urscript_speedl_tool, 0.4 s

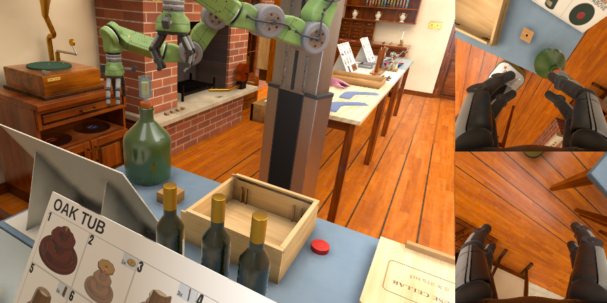R -438 401 1404, 0 100 -1, 11 -1 -99, 126, tips 18 -74 147, 18 74 147, -18 74 147, -18 -74 147. L -148 187 1021, -1 100 0, -99 -1 12, 52, tips 18 34 147, 18 -34 147, -18 -34 146, -18 33 146. Base. Camera 1336, 2 40 92, 100 -6 0

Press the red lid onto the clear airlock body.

speedl(in_tool([0.000, 0.000, 0.000, 0.00, 0.00, 0.00]), a=5) # right
rq_move(0) # right
set_thumb([0.000, 0.000, 0.000]) # right
set_index([0.000, 0.000, 0.000]) # right
set_middle([0.000, 0.000, 0.000]) # right
set_ring([0.000, 0.000, 0.000]) # right
speedl(in_tool([0.110, -0.189, 0.080, 0.01, 0.00, -0.61]), a=5) # left
rq_move(149) # left
set_thumb([0.000, 0.000, 0.000]) # left
set_index([0.000, 0.000, 0.000]) # left
set_middle([0.000, 0.000, 0.000]) # left
set_ring([0.000, 0.000, 0.000]) # left
set_base([0.000, 0.000, 0.000])
